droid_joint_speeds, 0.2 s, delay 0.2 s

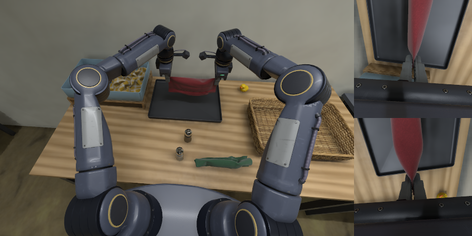R joints -1 55 24 54 -42 76 -65, 647 -136 181, 12 0 -99, 99 0 12, 4. L joints 6 63 53 52 -66 86 -55, 648 104 181, 12 -1 -99, -99 0 -12, 4. Torso joints 569. Base. Head 5 55. Camera 47 6 712, 57 5 -82, 9 -100 0

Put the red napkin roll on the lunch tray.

[0.00, 0.27, -0.04, -0.33, -0.05, -0.15, -0.12, 0.96, -0.07, 0.22, -0.07, -0.34, -0.08, -0.20, -0.18, 0.96, 0.000, 0.000, 0.000, 0.00, 0.00, 0.00]
